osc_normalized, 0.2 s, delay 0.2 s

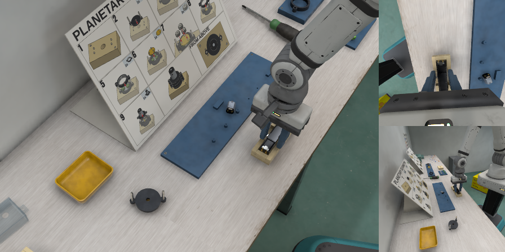R 419 -122 37, 1 2 -100, 90 -43 0, 31. Base. Camera 528 542 955, 6 -58 -81, -99 -15 3

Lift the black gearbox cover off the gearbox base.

[-0.015, -0.030, -0.002, -0.006, 0.002, 0.000, 0.44, 0.000, 0.000, 0.000]
